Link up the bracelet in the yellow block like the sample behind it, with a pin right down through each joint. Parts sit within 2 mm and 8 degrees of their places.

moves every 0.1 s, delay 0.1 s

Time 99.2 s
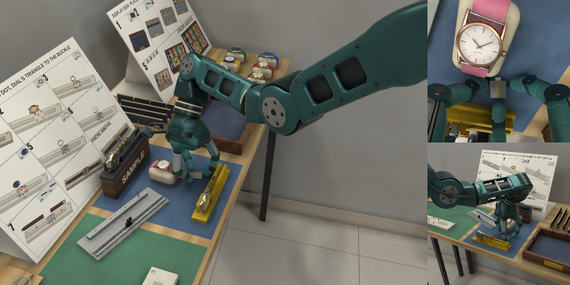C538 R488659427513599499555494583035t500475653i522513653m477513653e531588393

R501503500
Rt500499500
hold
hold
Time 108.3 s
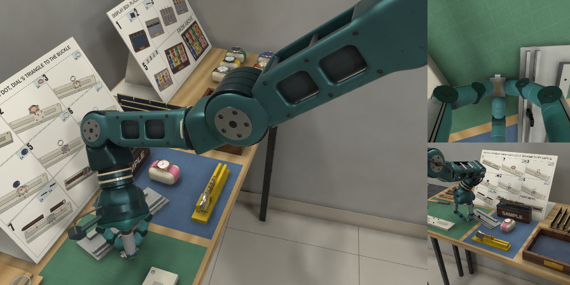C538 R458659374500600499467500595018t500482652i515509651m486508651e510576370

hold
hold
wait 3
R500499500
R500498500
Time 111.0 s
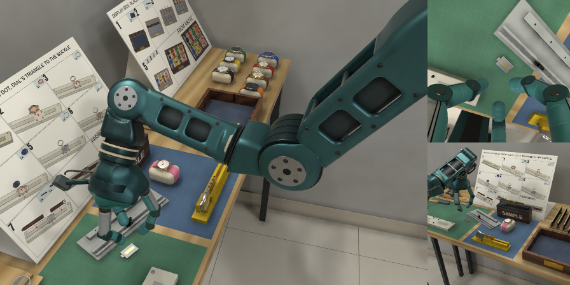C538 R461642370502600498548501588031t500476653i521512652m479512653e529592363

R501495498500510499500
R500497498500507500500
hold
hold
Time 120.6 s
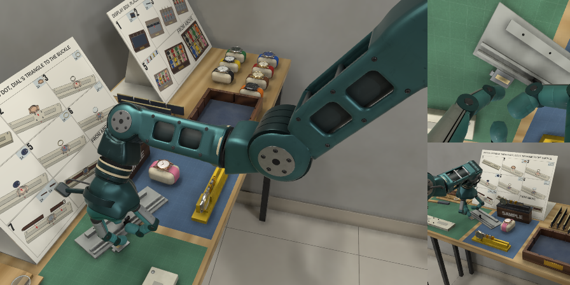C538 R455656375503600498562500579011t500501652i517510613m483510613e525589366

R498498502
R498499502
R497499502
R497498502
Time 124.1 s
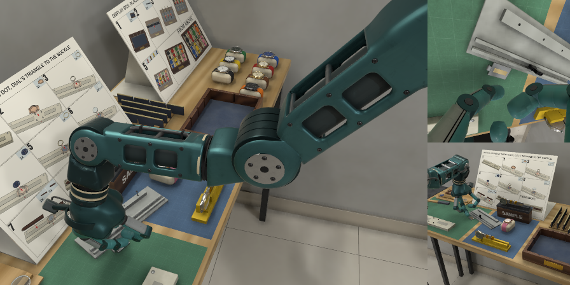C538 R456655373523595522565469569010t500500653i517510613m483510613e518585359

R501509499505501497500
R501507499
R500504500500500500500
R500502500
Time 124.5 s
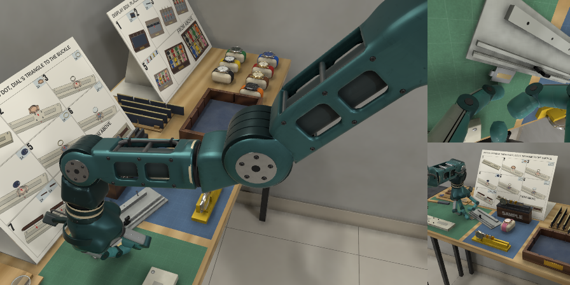C538 R457659373529591529564459565010t500500653i517510613m483510613e515583357

hold
hold
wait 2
R500501501
hold
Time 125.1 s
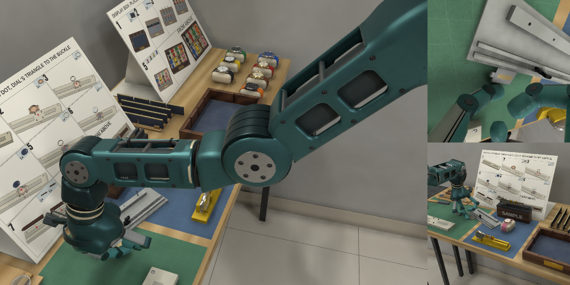C538 R456659373529591529564459565010t500500653i517510613m483510613e514583357

R499501500
R499501500
R499502500
R500502500
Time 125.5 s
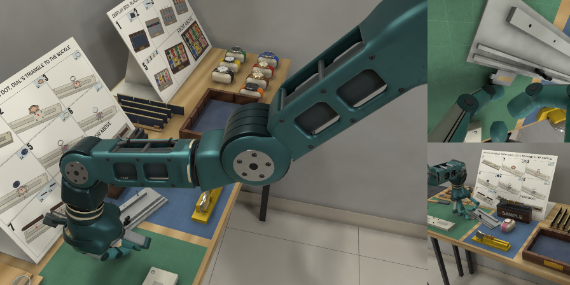C538 R456660373529591529564459565010t500500653i517510613m483510613e514582357

R500502500
R501502500
R500499500
hold
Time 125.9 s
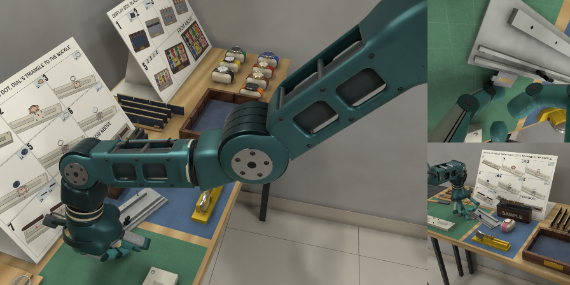C538 R456660373529591529564459565011t500501652i517510613m483510613e513582357

R500500500
hold
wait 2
R500500501
R499500503
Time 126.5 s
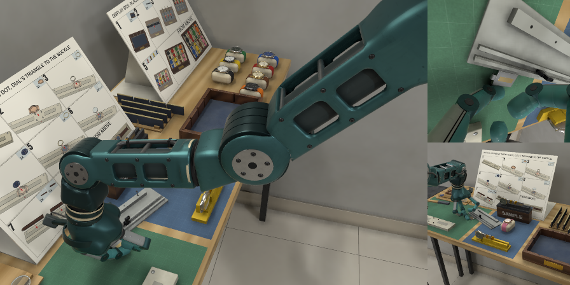C538 R456660373529591529564459565010t500500653i517510613m483510613e513582357

hold
hold
R499500501
hold
R499499501
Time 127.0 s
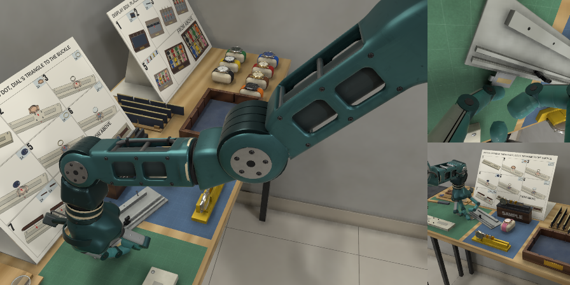C538 R456660373529591529564459565010t500500653i517510613m483510613e513582358

R498498501
R498497501
R498497501
R499497501
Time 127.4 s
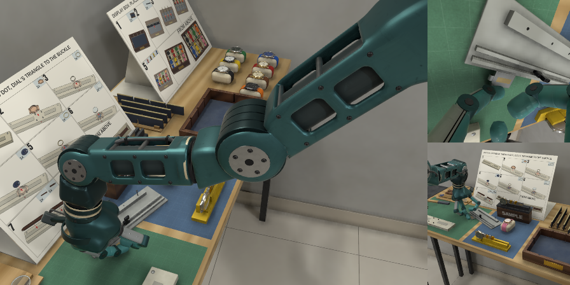C538 R455660374529591529564459565010t500500653i517510613m483510613e513581358

R499496502
R498496502
R497496502
R498497502
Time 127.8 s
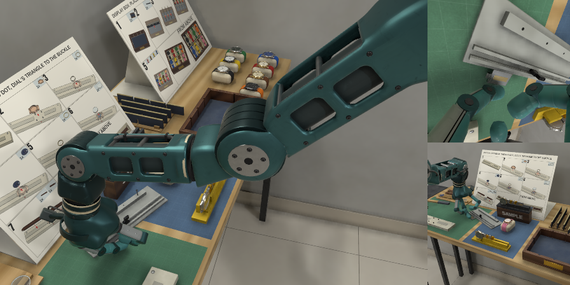C538 R455658374529591529564459565010t500500653i517510613m483510613e512581358

R498498502
R498498502
R498497502
R498497501
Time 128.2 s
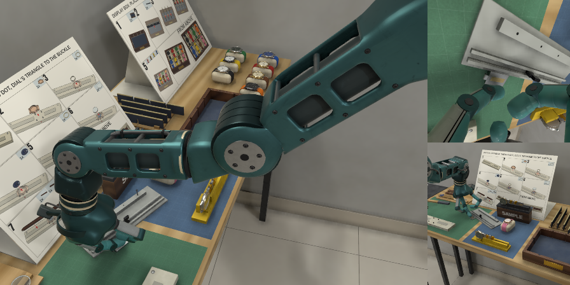C538 R454657375529591529564459565010t500500653i517510613m483510613e511580359

R498498501
R499499501
R499499501
hold
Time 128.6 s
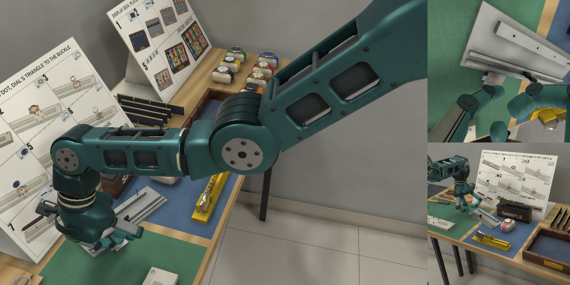C538 R453656376529591529564459565010t500500653i517510613m483510613e510579359

hold
hold
R500499500499500501500
R501498500498500502500
R502498501497501503500
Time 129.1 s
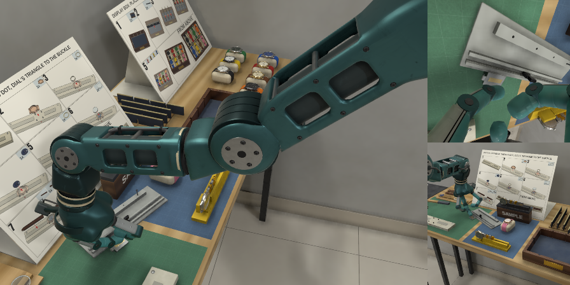C538 R453656376528592528564460565010t500500653i517510613m483510613e511579359

R502497503496501504500
R504497506493500507500
R505497509490500510500
R506500511489501511500
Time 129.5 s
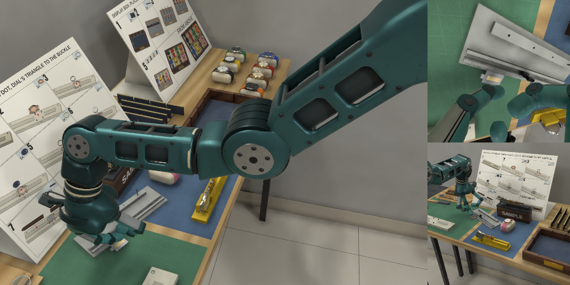C538 R453655377522595522567469567010t500500653i517510613m483510613e516584361

R506502511488501512500
R506505510488500513500
R505506508488500512500
R503507505492501508500
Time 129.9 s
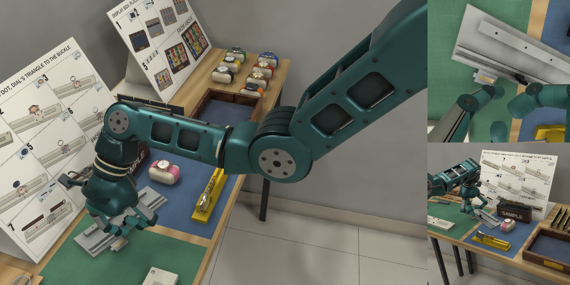C538 R455655381504600504571494570010t500500653i517510613m483510613e526589365

R501508503496501504500
R500506501
R500504501
hold
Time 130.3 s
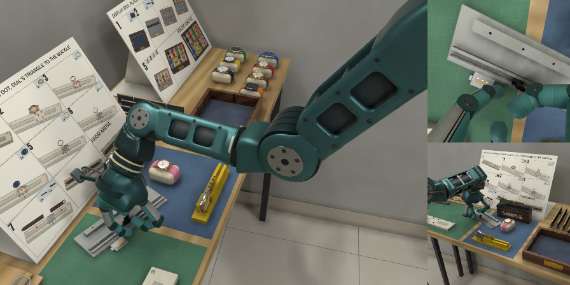C538 R456658382496600496572505570010t500500653i517510613m483510613e529591367

R500501500
hold
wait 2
R500501501
R499502501
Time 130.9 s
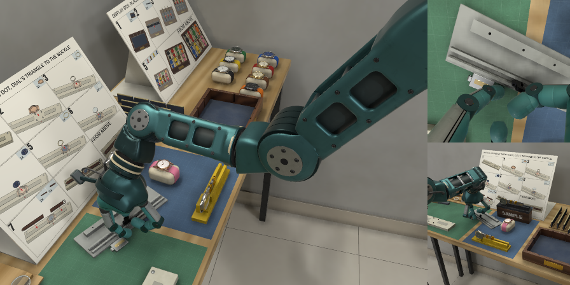C538 R456659382496600497572505570010t500500653i517510613m483510613e529590368

R498502500
R498501498
R497500496
R496500495
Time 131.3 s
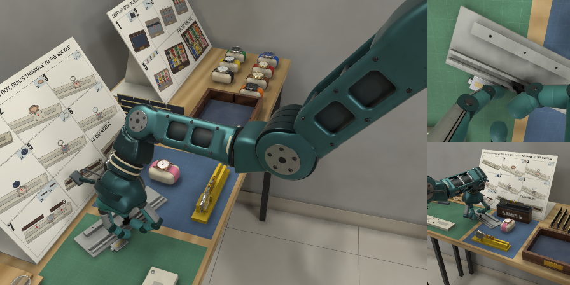C538 R455660382496600496572505570010t500500653i517510613m483510613e528590368

R495500494
R495500493
R494500492
R494500493
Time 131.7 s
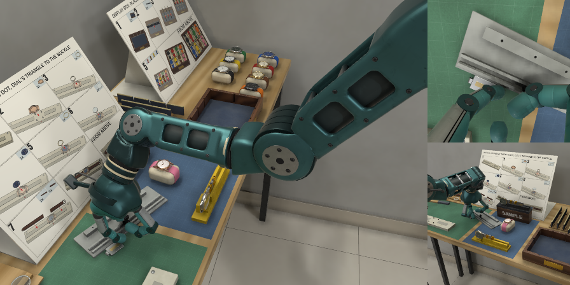C538 R453660380496600497572505570010t500500653i517510613m483510613e527589367

R495500495
R497500496
hold
hold
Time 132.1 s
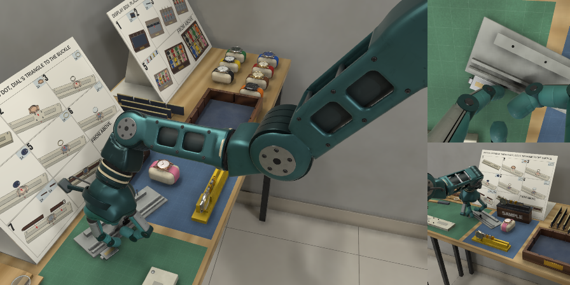C538 R451660377496600497572505570010t500500653i517510613m483510613e526589366

hold
R499500499500492500500
R497500497500484500500
R496500496500483500500
R495500496500483500500
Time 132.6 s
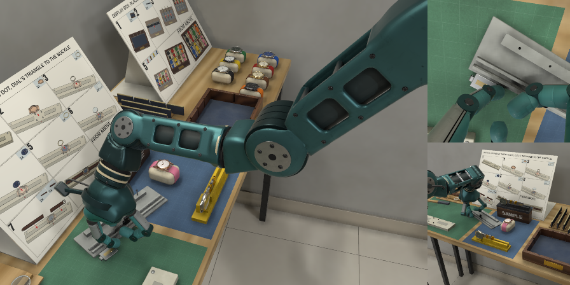C538 R451660377496600496566505575010t500500653i517510613m483510613e523587367

R495500495500483500500
R495499494499484500500
R494499494499485500500
R494500494500486500500
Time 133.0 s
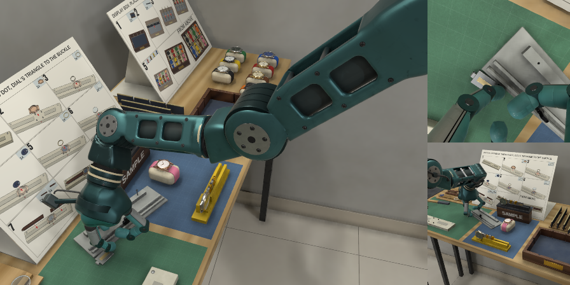C538 R449660374497600495542505591010t500500653i517510613m483510613e515581370

R494501494500488500500
R495500494500491499500
R497500493500495499500
R498500493
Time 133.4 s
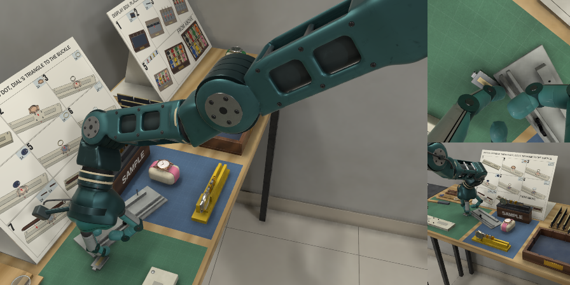C538 R446660372499600495525505597011t500501652i517510613m483510613e505569372

R499500494
R499500496
R500500498
hold
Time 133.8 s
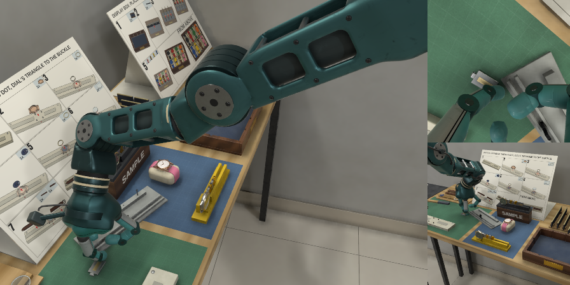C538 R446660369499600495524505597010t500500652i517510613m483510613e503568371

hold
R500500500
hold
hold
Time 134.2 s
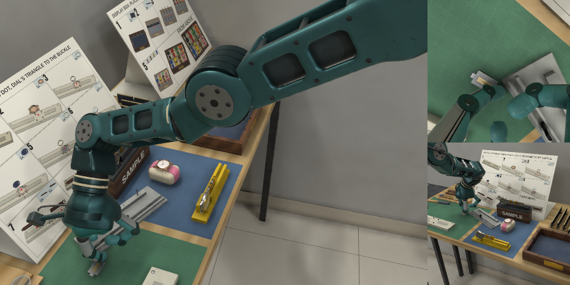C538 R446660369499600495524505597010t500500653i517510613m483510613e503568371

hold
R500499500
R500497501
R501496501
R500495501500502500500
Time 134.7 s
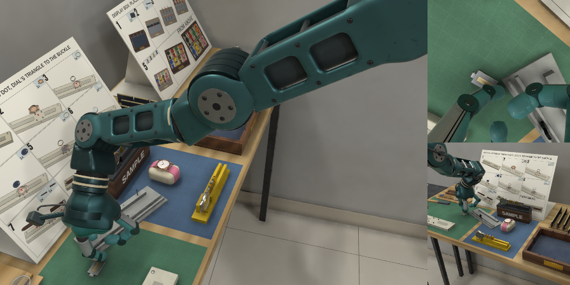C538 R445659369499600495524505597010t500500653i517510613m483510613e504570370

R500493500500505500500
R500491499501511500500
R500490497501516500500
R499489496501518500500
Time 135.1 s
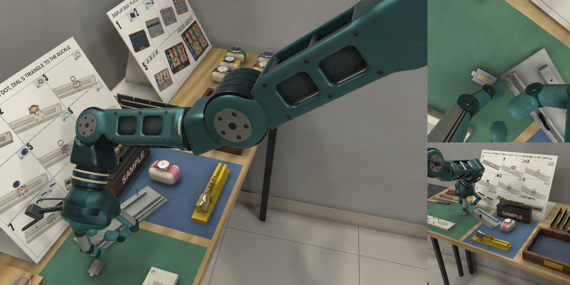C538 R445657369499600495529505596010t500500653i517510613m483510613e511577368

R499489497501518499500
R499490496500518499500
R498491495500518500500
R499491495501518500500
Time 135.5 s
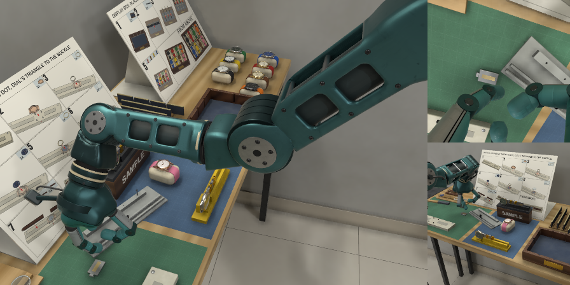C538 R445651368499600497556503583010t500500653i517510613m483510613e518584364

R499490496501518500500
R499490495501518499500
R499491495501518499500
R498491496501518500500
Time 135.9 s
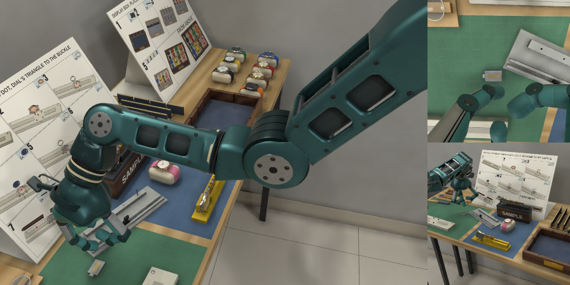C538 R445648366498600498574503567010t500500653i517510613m483510613e523588361

R498491496500518500500
R498489496500518499500
R499490497501518499500
R500492498501515499500
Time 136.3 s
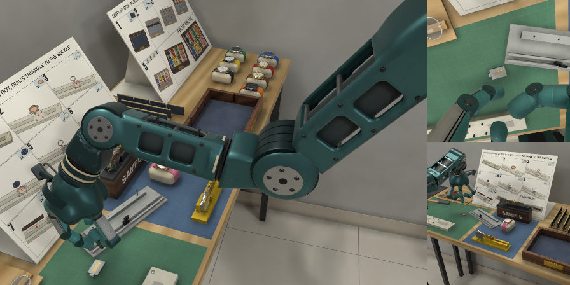C538 R444643364499600499591501541010t500500653i517510613m483510613e525590358

R500493499501513500500
R500495499500509500500
R500496499500506500500
hold
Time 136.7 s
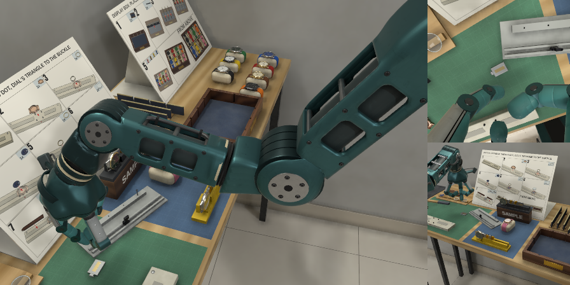C538 R444640364499600500597501524010t500500653i517510613m483510613e526591356

hold
hold
Rt500496502i501500504m499500504
Rt500477507i508505522m492505522
Rt500452508i529517538m470517538
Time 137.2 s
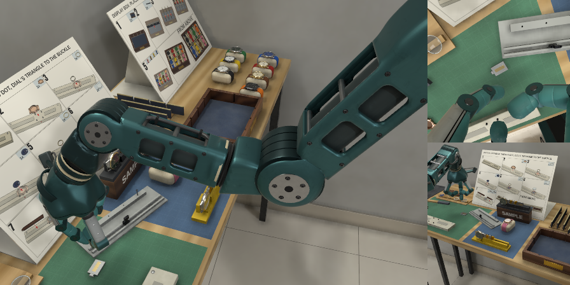C538 R444639363499600500598501521010t500500653i517510613m483510613e526591356

Rt500433502i544525535m456526535
Rt500441494i547527518m453527518
hold
Rt500483494
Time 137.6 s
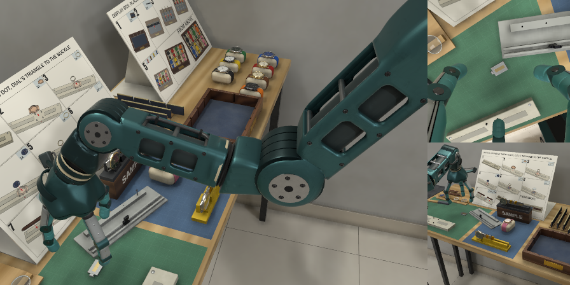C538 R444639363500600500598500521117t500434659i558533654m442534654e526591356

Rt500492497i505503499m495503499
hold
R500501501t500505499i495497500m505497500
R500504501t500512500i489494500m510494500
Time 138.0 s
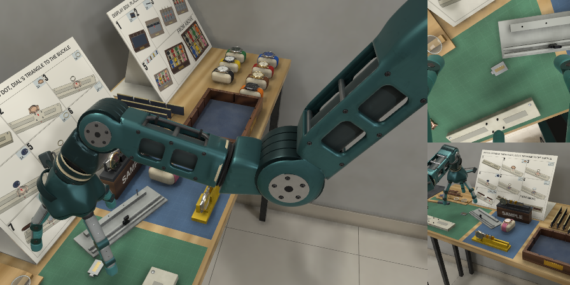C538 R444639363499600500598501521148t500417653i573542652m427542653e526591356

R500507500t500513500i490494500m510494500
R501509500t500509500i490494500m509495500
R501510500t500505500i490494500m509495500
R500511500t500504500i490494500m509495500
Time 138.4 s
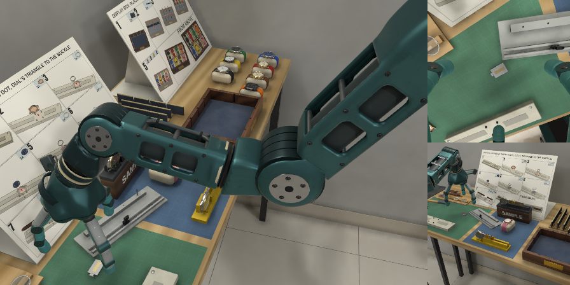C538 R444642364500600500598500521127t500429653i562536653m437536653e526591356

R500511500t500505500i490494500m509495500
R501510500t500507500i490494500m509495500
R501511500t500508500i490494500m510494500
R500512500t500508500i490494500m510494500
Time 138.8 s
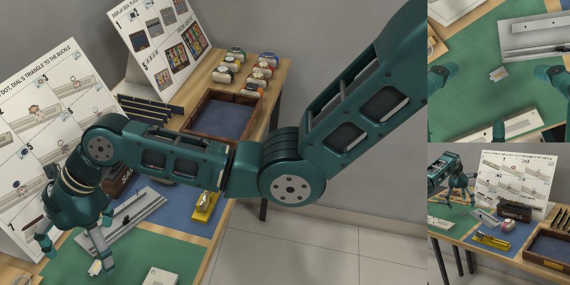C538 R444646364500600500598500521106t500435653i551529653m447530653e527591356

R500511500t500508500i490494500m510494500
R500510500t500508500i490494500m510494500
R500510500t500508500i490494500m510494500
R500508500t500509500i489494500m511494500
